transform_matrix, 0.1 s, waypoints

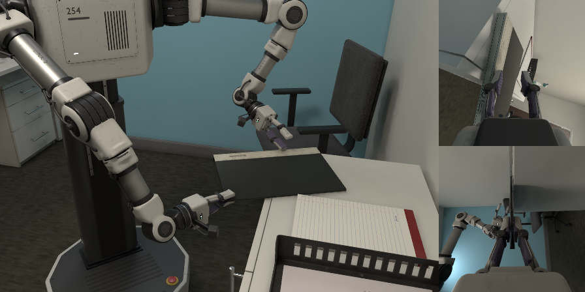R 482 208 5, -12 99 1, 0 1 -100, 6. L 363 493 60, 90 12 -41, 41 5 91, 37. Camera 1264 -286 623, -77 46 -45, 51 86 1
right matrix: 0.993 0.000 -0.118 0.482 0.118 0.007 0.993 0.208 0.001 -1.000 0.007 0.005; gripper: 0.006
left matrix: -0.128 0.410 0.903 0.363 0.992 0.051 0.117 0.493 0.002 0.911 -0.413 0.060; gripper: 0.037

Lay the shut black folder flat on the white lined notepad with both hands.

right matrix: 0.994 0.002 -0.113 0.482 0.113 -0.002 0.994 0.207 0.002 -1.000 -0.003 0.005; gripper: 0.000
left matrix: 0.117 0.399 0.909 0.324 0.993 -0.048 -0.107 0.437 0.001 0.916 -0.402 0.059; gripper: 0.040
